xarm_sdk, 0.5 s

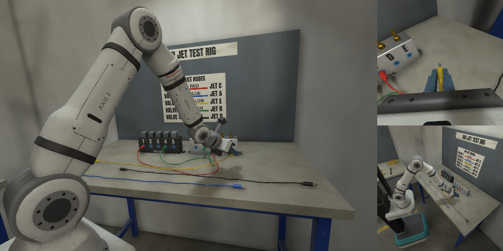R 683 -142 73, 75 -32 -58, -39 -92 0, 13. Base. Camera -58 -398 370, 82 53 -21, 53 -85 -6
arm.set_servo_cartesian([682.8, -142.0, 73.2, 179.6, -54.8, -22.8])
arm.set_gripper_position(99)
base.move(0.0, 0.0, 0.0)

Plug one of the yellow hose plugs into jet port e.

arm.set_servo_cartesian([726.1, -118.2, 73.8, 180.1, -54.1, 2.0])
arm.set_gripper_position(3)
